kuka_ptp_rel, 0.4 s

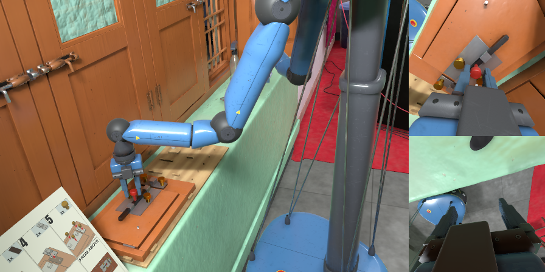R joints 42 9 103 0 -112 -41, 379 -481 133, 0 0 -100, 0 -100 0, 94. L joints 29 18 82 0 -100 99, 489 444 91, 0 0 -100, 79 62 0, 30. Torso joints 662. Base. Camera -230 1166 791, 45 -76 -47, -88 -47 -9

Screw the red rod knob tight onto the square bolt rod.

L: PTP_REL {A1 -0.13, A2 -0.23, A3 0.22, A4 -0.16, A5 0.18, A6 13.55}
L: GRIP(0.4)
